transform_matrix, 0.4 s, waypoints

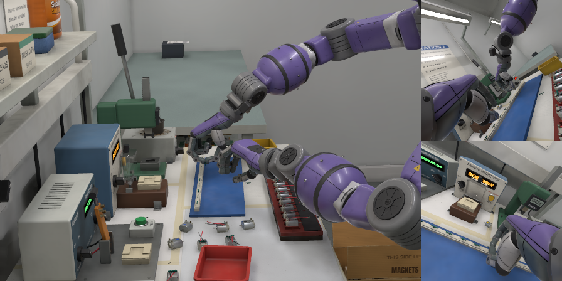R 602 -294 51, 5 13 -99, 100 -9 4, 0, tips 17 40 106, 19 52 108, 7 43 68, -10 41 60. L 524 -134 84, 48 -48 -73, -47 57 -68, 10, tips 15 -34 124, 21 -59 126, 4 -59 125, -12 -60 122. Base. Camera 491 1248 570, 6 -96 -28, -100 -5 -3
right matrix: 0.082 0.996 0.047 0.602 0.988 -0.087 0.125 -0.294 0.129 0.036 -0.991 0.051; gripper: 0.000; thumb: 0.017 0.040 0.106; index: 0.019 0.052 0.108; middle: 0.007 0.043 0.068; ring: -0.010 0.041 0.060
left matrix: -0.743 -0.466 0.481 0.524 -0.668 0.568 -0.481 -0.134 -0.049 -0.678 -0.733 0.084; gripper: 0.010; thumb: 0.015 -0.034 0.124; index: 0.021 -0.059 0.126; middle: 0.004 -0.059 0.125; ring: -0.012 -0.060 0.122
base: 0.000 0.000 0.000

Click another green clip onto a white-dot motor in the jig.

right matrix: 0.064 0.997 0.039 0.478 0.990 -0.068 0.125 -0.212 0.127 0.030 -0.991 0.066; thumb: 0.018 0.042 0.105; index: 0.019 0.049 0.107; middle: 0.007 0.043 0.069
left matrix: -0.741 -0.468 0.481 0.524 -0.669 0.568 -0.479 -0.134 -0.049 -0.677 -0.735 0.084
